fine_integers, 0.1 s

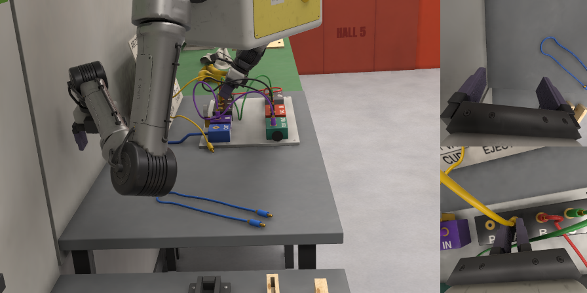R 530 -530 90, 46 32 -83, 57 -82 0, 13. L 308 223 188, 13 -20 -97, -86 -51 -1, 94. Base. Camera -772 1081 665, 60 -72 -35, -78 -62 -6
53001,-52976,9048,-27158,-8586,-8283,1299,30755,22251,18768,26127,-15004,3295,9400,0,0,0

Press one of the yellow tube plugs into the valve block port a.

52921,-52997,8288,-27108,-8502,-8467,0,30763,22252,18773,26126,-15004,3299,9400,10,-3,1
